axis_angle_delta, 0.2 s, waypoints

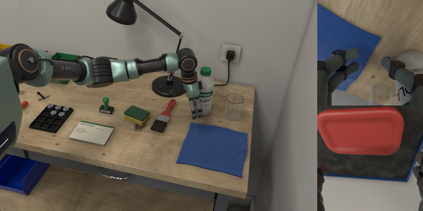R 655 -237 203, 34 -15 -93, 2 99 -15, 126, tips 0 -75 146, 12 74 147, -12 74 147. L 517 634 71, 21 1 -98, -40 92 -7, 32, tips 0 26 146, 12 -24 147, -12 -24 147. Camera 639 -389 877, -21 77 -61, 96 27 1

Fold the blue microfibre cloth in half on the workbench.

right position: 0.0 0.0 0.0; thumb: 0.0 0.0 0.0
left position: -0.1 0.0 -0.1; rotation: -0.51 0.77 0.38 0.1; gripper: 3.2; thumb: 0.0 0.0 -0.1; index: 0.0 0.0 0.0; middle: 0.0 0.0 0.0
